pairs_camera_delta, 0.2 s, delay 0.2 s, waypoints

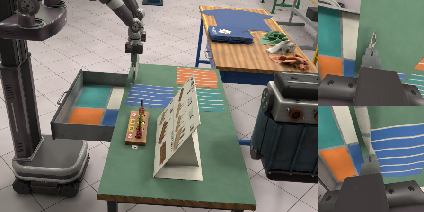R -140 -232 1896, -6 86 51, 100 7 0, 2. L -130 -332 2073, -6 86 51, 100 7 0, 2. Base. Camera 1732, 6 -86 -51

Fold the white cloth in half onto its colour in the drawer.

R: position x=-15 y=-1 z=-1 rotation rx=-0.2 ry=+0.3 rz=+0.1 grip=-2 | L: position x=-15 y=-2 z=+0 grip=-2 | base forward=+0 left=-1 turn_left=+0.0
